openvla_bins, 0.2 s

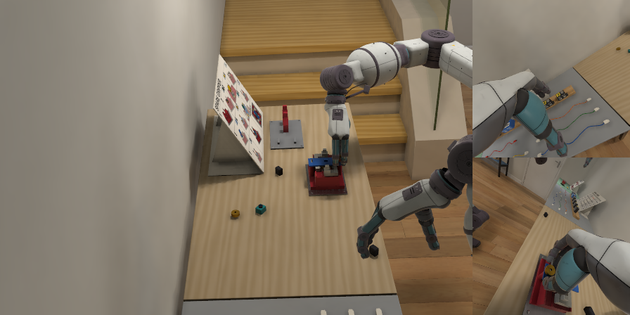R 338 -6 2105, 6 84 54, -17 55 -82, 37, tips 21 29 153, 34 86 155, 9 87 154. L 339 181 1347, 7 84 54, 100 -5 -5, 119, tips 21 14 152, 30 -130 154, 6 -130 154. Base. Camera 1257, -7 -84 -54

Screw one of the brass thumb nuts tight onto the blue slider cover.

128 128 128 125 96 107 78 128 128 128 128 128 128 128 128 128 128 128 128 128 128 128 255 128 128 128 128 128 128 128 128 128 128 128 128
